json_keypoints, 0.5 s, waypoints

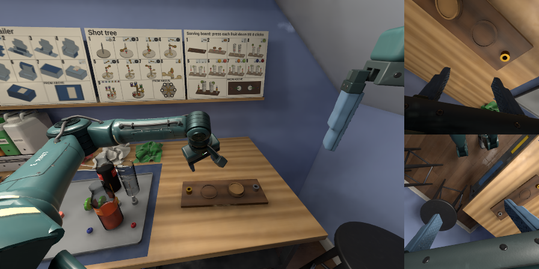R 337 -101 406, 0 0 -100, 0 100 0, 110. L 499 224 155, 41 13 -90, -75 61 -25, 73. Base. Head 26 29. Camera 111 40 506, 79 38 -48, 43 -90 0
{"right": {"points": [337.4, -101.2, 526.2, 337.4, -165.8, 406.0, 337.5, -35.8, 406.4]}, "left": {"points": [449.8, 207.9, 263.9, 463.4, 252.2, 143.8, 533.6, 195.1, 167.0]}, "base": [0.0, 0.0, 0.000], "head": [0.450, 0.499]}

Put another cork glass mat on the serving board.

{"right": {"points": [337.4, -101.2, 526.0, 337.4, -165.9, 405.8, 337.5, -35.9, 406.1]}, "left": {"points": [404.9, 323.9, 336.6, 399.5, 343.6, 209.5, 487.6, 331.8, 238.3]}}
